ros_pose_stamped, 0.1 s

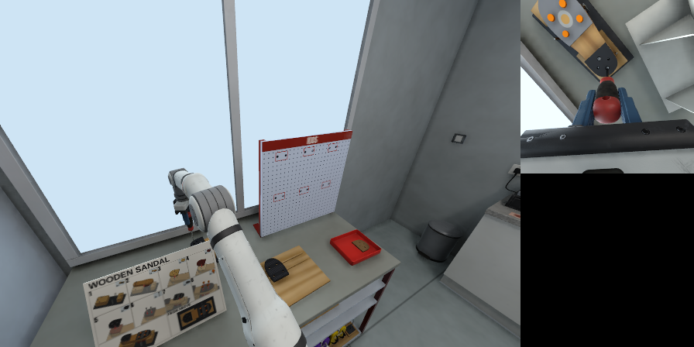R 746 146 286, 0 -1 -100, -91 42 0, 31. Base. Camera 8 112 843, 82 -38 -43, -42 -91 0
pose: {position: {x: 0.7459, y: 0.1456, z: 0.2856}, orientation: {x: 0.537, y: -0.843, z: 0.003, w: 0.001}}
gripper: {position: 0.0309}
base: {forward: 0.0000, left: 0.0000, turn_left: 0.000}

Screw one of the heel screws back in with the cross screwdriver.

pose: {position: {x: 0.7452, y: 0.1460, z: 0.2862}, orientation: {x: 0.749, y: -0.663, z: 0.003, w: 0.000}}
gripper: {position: 0.0217}
